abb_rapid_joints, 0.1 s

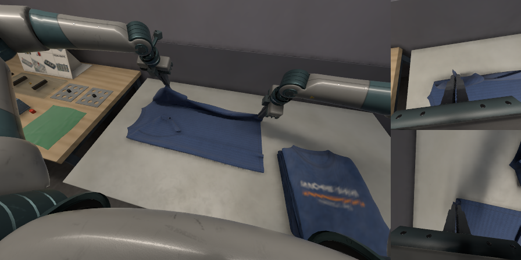R joints 91 49 -99 116 -113 76 -13, 625 -259 68, 34 -3 -94, -94 10 -34, 4. L joints 111 46 -113 111 76 -64 64, 685 239 174, 46 -4 -89, -10 -99 -1, 5. Torso joints 651. Base. Camera 128 11 566, 58 8 -81, 14 -99 0
T_ROB_R: MoveAbsJ [90.6,49.5,-99.5,116.2,-113.3,76.3,-13.4], vmax, fine, tool0;
T_ROB_R: g_MoveTo 4.5;
T_ROB_L: MoveAbsJ [111.0,45.5,-112.9,111.1,75.5,-64.0,64.0], vmax, fine, tool0;
T_ROB_L: g_MoveTo 4.9;
Set_torso [650.7];
Set_base [0.0,0.0,0.0];

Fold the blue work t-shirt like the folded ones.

T_ROB_R: MoveAbsJ [90.4,50.1,-99.4,115.1,-113.8,76.3,-12.4], vmax, fine, tool0;
T_ROB_R: g_MoveTo 0.0;
T_ROB_L: MoveAbsJ [110.2,42.7,-112.9,106.4,76.8,-61.6,59.9], vmax, fine, tool0;
T_ROB_L: g_MoveTo 6.6;
Set_torso [652.5];
Set_base [-11.7,-8.0,1.6];
